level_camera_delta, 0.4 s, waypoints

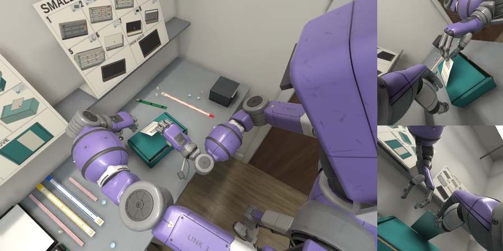R -112 638 409, -60 47 65, -38 -88 28, 0, tips 16 40 124, 21 53 124, 4 51 125, -13 49 121. L -235 636 390, -15 98 14, -67 0 -74, 39, tips 15 -20 125, 21 -74 125, 4 -74 126, -12 -75 121. Base. Camera 1620, 0 83 56, 100 0 0

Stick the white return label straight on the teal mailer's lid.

R513529488500499500500t501505499i500497499m500498499r500500500 L500500500500500500499t500500500i500499500m500499500r500500500 B500500500
